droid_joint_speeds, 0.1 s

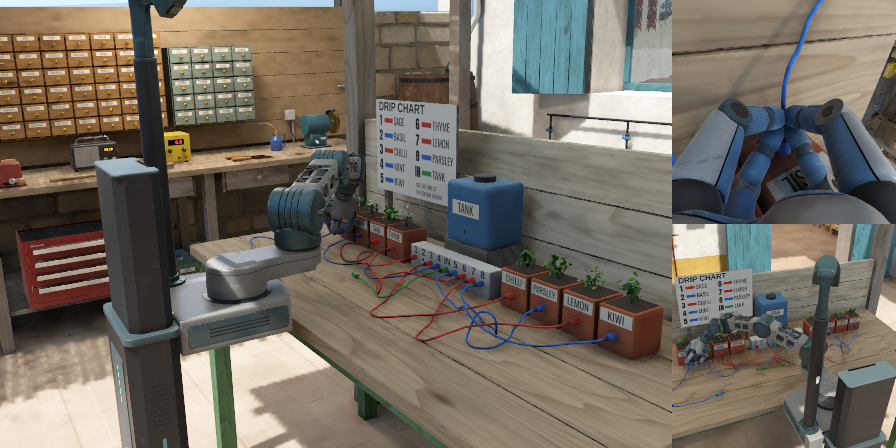R joints -5 -39 69 41 -26 38 19, 612 551 889, 9 56 -82, 66 58 47, 4, tips 0 -11 156, 12 0 158, 0 13 158, -12 0 158. Torso joints 593. Base. Camera -433 -1427 1466, 45 86 -24, 88 -48 -3

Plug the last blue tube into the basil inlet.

[-0.04, 0.04, 0.02, -0.03, 0.00, 0.01, 0.00, 0.85, 0.000, -0.020, 0.005, 0.014, 0.000, 0.000, 0.000, 0.017, 0.001, -0.018, 0.000, 0.000, 0.000, 0.000, 0.000, 0.00]
